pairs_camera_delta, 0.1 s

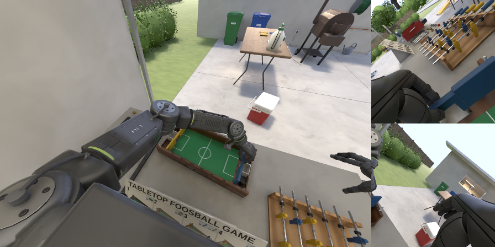R 478 152 380, 2 30 95, 3 -95 30, 81, tips 13 -10 103, 18 89 104, 3 89 105, -11 90 102, -24 88 86. L 282 177 600, 3 72 69, -89 -30 35, 5, tips 14 -29 105, 20 -46 107, 6 -47 106, -8 -36 47, -18 -35 43. Base. Camera 680, 0 -66 -75

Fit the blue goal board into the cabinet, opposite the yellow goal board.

R: position x=+0 y=+0 z=+0 rotation rx=+0.0 ry=+0.1 rz=+0.0 | L: position x=+1 y=+1 z=+1 grip=-5 thumb thumb_x=+1 thumb_y=-18 thumb_z=-7 index index_x=-3 index_y=+12 index_z=-4 middle middle_x=-1 middle_y=+7 middle_z=-4 ring ring_x=+0 ring_y=+0 ring_z=+0 little little_x=+0 little_y=+0 little_z=+0 | base forward=+0 left=+0 turn_left=+0.0
